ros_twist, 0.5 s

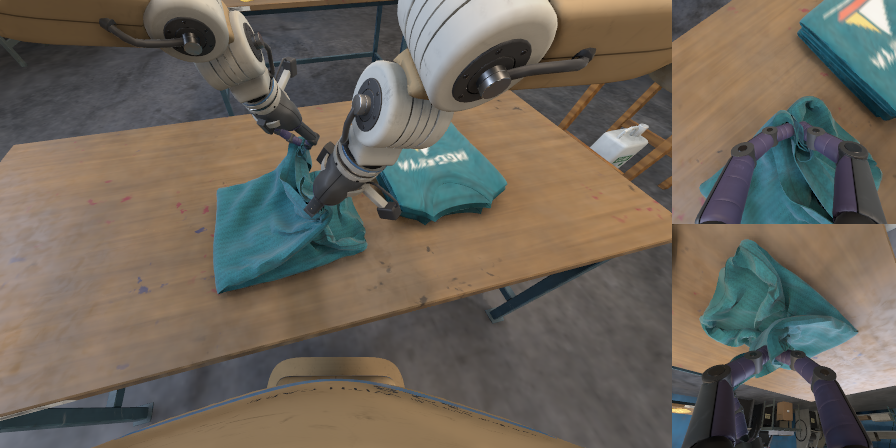R 377 32 155, 28 37 -89, -80 60 0, 0, tips 0 -21 145, 0 -4 143. L 553 79 155, 46 -21 -86, -42 -91 0, 1, tips 0 22 144, 0 4 142. Base. Head 0 54. Camera 102 0 482, 59 0 -81, 0 -100 0

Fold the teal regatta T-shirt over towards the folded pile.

right_twist: {linear: {x: -0.012, y: 0.026, z: 0.000}, angular: {x: 0.01, y: 0.00, z: 0.17}}
right_gripper: {position: 0.000}
right_thumb: {thumb_x: 0.000, thumb_y: 0.000, thumb_z: 0.000}
right_index: {index_x: 0.000, index_y: 0.000, index_z: 0.000}
left_twist: {linear: {x: -0.021, y: 0.055, z: -0.001}, angular: {x: 0.00, y: 0.00, z: 0.18}}
left_gripper: {position: 0.000}
left_thumb: {thumb_x: 0.000, thumb_y: 0.000, thumb_z: 0.000}
left_index: {index_x: 0.000, index_y: 0.000, index_z: 0.000}
cmd_vel: {linear: {x: 0.008, y: 0.043}, angular: {z: -0.187}}
head: {pan: 0.00, tilt: 0.00}
